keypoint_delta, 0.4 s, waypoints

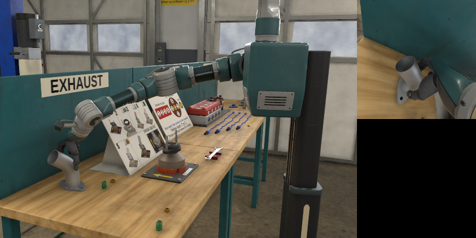R -384 402 1126, 0 100 0, -80 0 60, 67, tips 15 6 124, 24 90 126, 6 87 125, -10 40 66, -21 39 60. Base. Camera 491, 0 20 98, 100 -2 0

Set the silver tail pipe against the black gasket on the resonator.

R500500500491500507509500493t500507500i500495500m500492500r500500500l500500500 B500500500
